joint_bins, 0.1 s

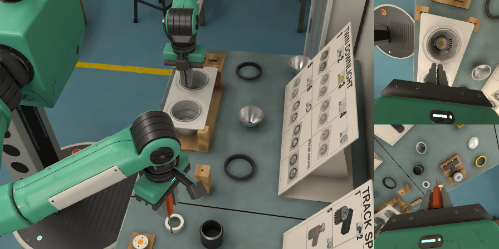R joints 106 69 -86 95 -82 107 -129, 551 -470 1063, 0 0 -100, -39 -92 0, 25. L joints 86 25 -82 113 -91 97 -3, 482 37 925, 1 0 -100, 100 0 1, 5. Torso joints 554. Base. Camera 738 -957 1868, -18 65 -74, 98 19 -6

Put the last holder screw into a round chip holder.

128 128 128 128 128 128 128 0 127 135 128 131 127 127 124 13 128 128 128 128
